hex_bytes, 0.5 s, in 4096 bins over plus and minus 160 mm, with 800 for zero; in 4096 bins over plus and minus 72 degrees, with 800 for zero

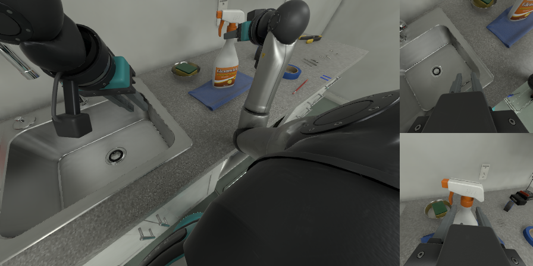R 117 161 536, -24 35 90, 96 -1 26, 46. L -149 214 239, -3 89 46, 99 -1 10, 22. Camera 378, 0 80 60, 100 0 0

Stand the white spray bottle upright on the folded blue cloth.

8008008008008008006C3857801758800800800BAF
